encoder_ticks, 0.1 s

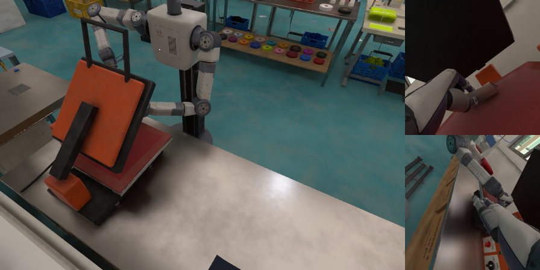R joints 55 90 -88 139 82 -23 -38, 332 -215 892, 22 10 -97, 25 95 16, 29, tips 55 104 75, 27 143 97, 4 153 102, -17 145 97, -40 123 85. L joints 20 8 -44 93 -60 -54 74, 648 49 901, 78 10 -62, -61 -8 -79, 0, tips 16 -40 124, 18 -53 126, 6 -45 63, -10 -43 56, -22 -42 51. Torso joints 703. Base. Camera 1059 756 1712, -59 -34 -73, -51 86 2
2674,3072,1043,3624,2982,1787,1613,29,55,104,75,27,143,97,4,153,102,-17,145,97,-40,123,85,2280,2134,1548,3102,1366,1436,2894,0,16,-40,124,18,-53,126,6,-45,63,-10,-43,56,-22,-42,51,703,0,0,2048

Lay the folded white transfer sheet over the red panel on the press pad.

2674,3071,1043,3624,2982,1787,1613,29,55,104,75,27,143,97,4,153,102,-18,145,97,-40,123,85,2264,2137,1547,3123,1380,1426,2872,0,16,-54,120,19,-39,120,6,-45,63,-10,-43,56,-22,-42,51,703,0,0,2048
